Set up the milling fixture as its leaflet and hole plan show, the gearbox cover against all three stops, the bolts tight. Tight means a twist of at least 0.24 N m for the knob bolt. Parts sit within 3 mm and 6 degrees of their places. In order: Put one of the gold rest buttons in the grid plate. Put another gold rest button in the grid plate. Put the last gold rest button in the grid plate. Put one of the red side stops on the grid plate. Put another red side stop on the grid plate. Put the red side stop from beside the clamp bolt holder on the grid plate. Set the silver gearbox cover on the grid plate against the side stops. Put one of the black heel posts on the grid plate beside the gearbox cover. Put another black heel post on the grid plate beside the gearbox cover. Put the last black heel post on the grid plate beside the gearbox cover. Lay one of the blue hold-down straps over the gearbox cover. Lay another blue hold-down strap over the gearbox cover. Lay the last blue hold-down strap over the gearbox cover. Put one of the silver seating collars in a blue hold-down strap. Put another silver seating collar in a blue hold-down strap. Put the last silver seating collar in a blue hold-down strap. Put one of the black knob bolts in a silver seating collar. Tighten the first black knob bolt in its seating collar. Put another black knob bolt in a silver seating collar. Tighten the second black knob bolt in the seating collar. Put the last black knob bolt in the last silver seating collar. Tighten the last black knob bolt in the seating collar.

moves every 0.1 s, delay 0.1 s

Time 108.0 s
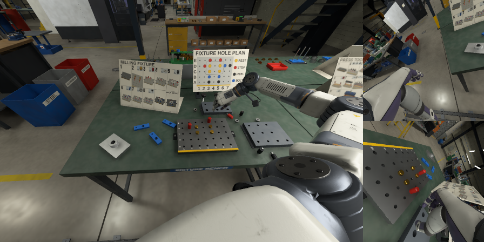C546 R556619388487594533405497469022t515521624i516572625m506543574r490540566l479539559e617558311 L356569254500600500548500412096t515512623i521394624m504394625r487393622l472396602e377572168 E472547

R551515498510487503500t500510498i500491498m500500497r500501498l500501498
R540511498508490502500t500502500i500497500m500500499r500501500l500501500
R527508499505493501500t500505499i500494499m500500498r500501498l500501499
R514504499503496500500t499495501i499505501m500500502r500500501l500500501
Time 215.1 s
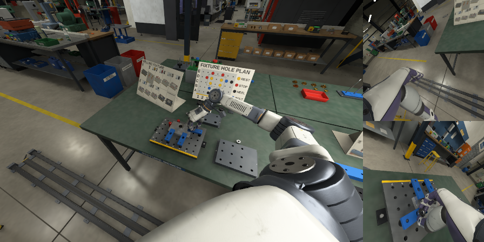C546 R518637368496600502405497468017t515532623i523563625m506563625r490542556l478542551e599587321 L356570254500600500548500412096t515512623i521394624m504394625r487393622l472396602e377572168 E472547

R499506500
R500505500
hold
hold
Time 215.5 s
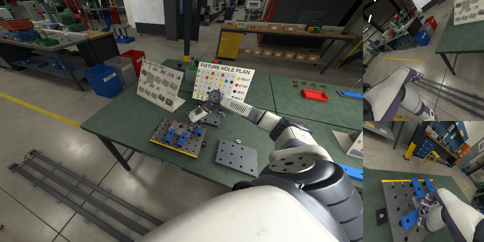C546 R518638368495600503405496468017t516532623i524563625m506563625r490542556l478542551e599587321 L356570254500600500548500412096t515512623i521394624m504394625r487393622l472396602e377572169 E472547

R500497500
R500491500
R500491501
hold
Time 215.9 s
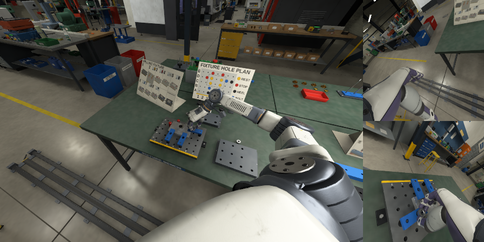C546 R518636368496600502405497468017t516531624i523563625m506563625r490542556l478542551e599587321 L356570254500600500548500412096t515512623i521394624m504394625r487393622l472396602e377572168 E472547

hold
hold
hold
R501501500497500502500
R501502499494500504500
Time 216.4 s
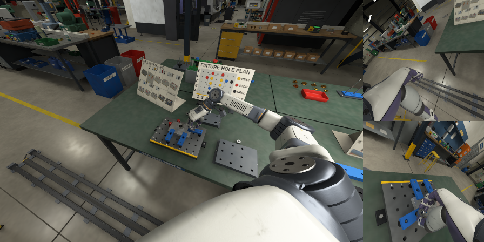C546 R518636368496600502405497468017t516531624i523563625m506563625r490542556l478542551e599587321 L356570254500600500548500412096t515512623i521394624m504394625r487393622l472396602e377572168 E472547

R501504499495500504500
R500505499
R500506500
R500506500
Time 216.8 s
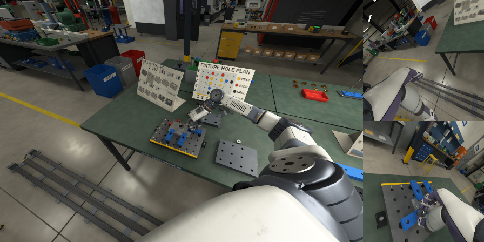C546 R518637367491600497406491468017t516531624i523563625m506563625r490542556l478542551e599588320 L356570254500600500548500412096t515512623i521394624m504394625r487393622l472396602e377572168 E472547

R500505500
R500504500
hold
hold
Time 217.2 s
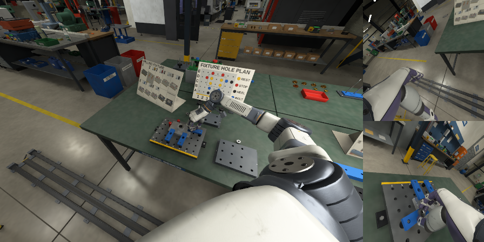C546 R518638368492600497406491468017t516532623i523563625m506563625r490542556l478542551e598589321 L356570254500600500548500412096t515512623i521394624m504394625r487393622l472396602e377572168 E472547

Rt500506498i500497499m500496498
Rt500499500i500499500m500499500
Rt500498500i500502500m500502500
Rt500496500i500504500m500504500
Rt500489501i500510500m500511500r500499502l500499501
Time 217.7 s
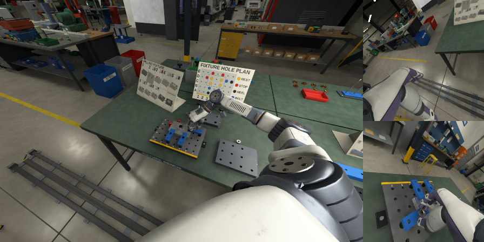C546 R518638368492600497406491468019t516531623i524565625m506565626r490542556l478542551e598589321 L356570254500600500548500412096t515512623i521394624m504394625r487393622l472396602e377572168 E472547

Rt499486501i500511500m500511500r501497503l500500503
Rt499484501i500507500m500507500r500499506l500499504
Rt499485501i500502500m500501500
Rt500487501r500500504l501498505
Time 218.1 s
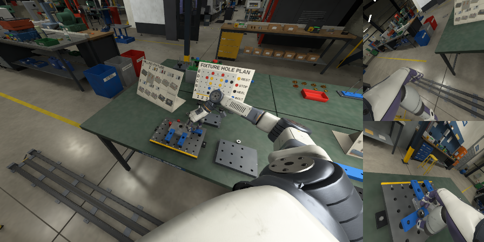C546 R518638368492600497406491468037t515523623i524575625m506575625r490540559l478541554e598589321 L356570254500600500548500412096t515512623i521394624m504394625r487393622l472396602e377572168 E472547

Rt500490501r500500502l501498503
Rt500492501r500500502l501499503
Rt500500501r500500502
R500496502500502500500t500506500r500500502
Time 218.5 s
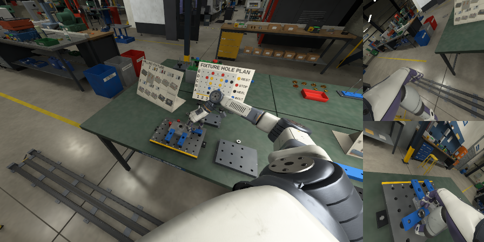C546 R518639367492600497406491468048t515512624i524575625m506574625r490540564l479539558e598589320 L356570254500600500548500412096t515512623i521394624m504394625r487393622l472396602e377572168 E472547

R499490504500505500500t500508500r500500502l500500501
R498488510500510499500
R497493516500515499500
R497498522500519499500
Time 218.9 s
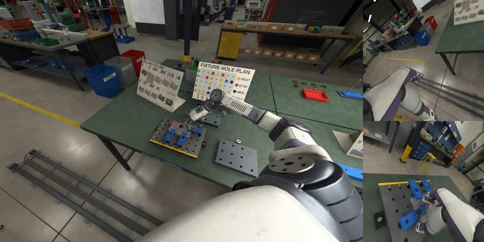C546 R518636369492600497404491474042t515518625i524575625m506574625r490540566l479539559e599588321 L356570254500600500548500412096t515512623i521394624m504394625r487393622l472396602e377572168 E472547

R496501523500521499500
R496502523500521499500
R496502522500521499500
R497502523500521499500
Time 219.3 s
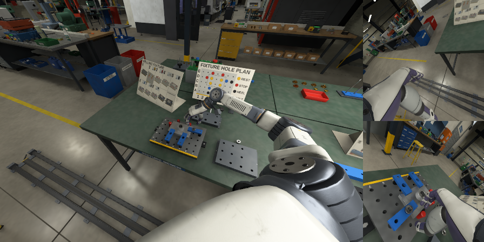C546 R516636379493600499400493503041t515519625i524575625m506574625r490540566l479539560e598588321 L356570254500600500548500412096t515512623i521394624m504394625r487393622l472396602e377572168 E472547

R496502523500521499500
R496502523501521499500
R496502523501521499500
R496502522500521498500
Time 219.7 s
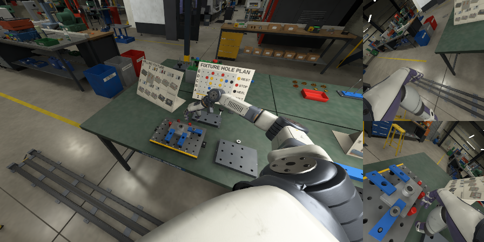C546 R515637387494600501405494531041t515519625i524575625m506574625r490540566l479539560e596589322 L356570254500600500548500412096t515512623i521394624m504394625r487393622l472396602e377572168 E472547

R496502522500521498500
R495501523500521499500e490500508
R496502524500521499500
R497501524500521499500
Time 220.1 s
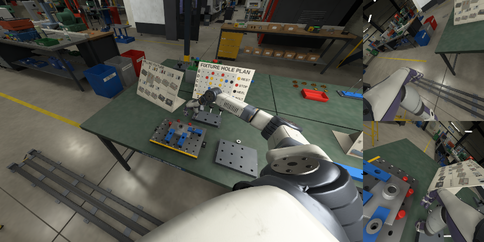C546 R513638395496600501415496553041t515519625i524575625m506574625r490540566l479539560e593589324 L356570254500600500548500412096t515512623i521394624m504394625r487393622l472396602e377572168 E472547

R496502523499521499500
R496502522499521499500
R496502522499521499500
R496502523500521499500
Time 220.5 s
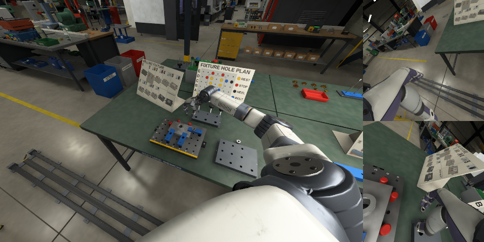C546 R512638405498600500436498576041t515519625i524575625m506574625r490540566l479539560e585591328 L356570254500600500548500412096t515512623i521394624m504394625r487393622l472396602e377572168 E472547

R496502523500521499500
R496503522500520499500
R497505520499518499500
R497509516499514499500
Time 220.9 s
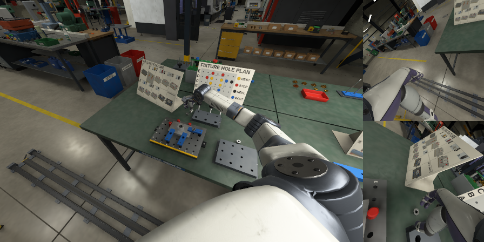C546 R510639412499600500456499590041t515519625i524575625m506574625r490540566l479539560e579593330 L356570254500600500548500412096t515512623i521394624m504394625r487393622l472396602e377572168 E472547

R498515510500509499500
R499515504
hold
R501502500
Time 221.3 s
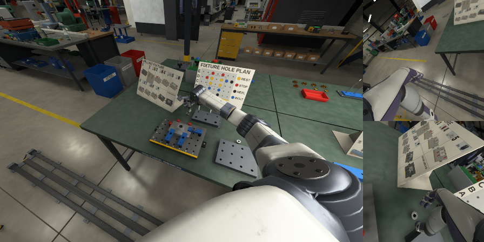C546 R510644417500600500468500595041t515519625i524575625m506574625r490540566l479539560e572595331 L356570254500600500548500412096t515512623i521394624m504394625r487393622l472396602e377572168 E472547

hold
hold
hold
R499511500
R499521500500501500500
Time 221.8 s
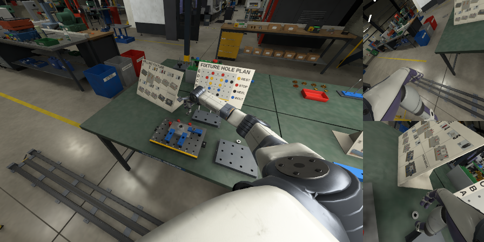C546 R510644417500600500468500595041t515519625i524575625m506574625r490540566l479539560e573595332 L356570254500600500548500412096t515512623i521394624m504394625r487393622l472396602e377572168 E472547

R499527500
R499522500
R499513500
hold
